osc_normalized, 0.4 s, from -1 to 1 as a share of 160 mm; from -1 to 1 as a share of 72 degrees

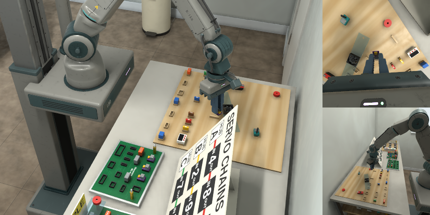R 557 -59 950, 10 -5 -99, -60 -80 -2, 11. Base. Camera 653 -1046 1835, -21 71 -67, 96 28 0

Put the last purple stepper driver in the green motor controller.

[-0.475, -0.464, 0.002, 0.052, -0.005, -0.554, 1.00, 0.000, 0.000, 0.000]
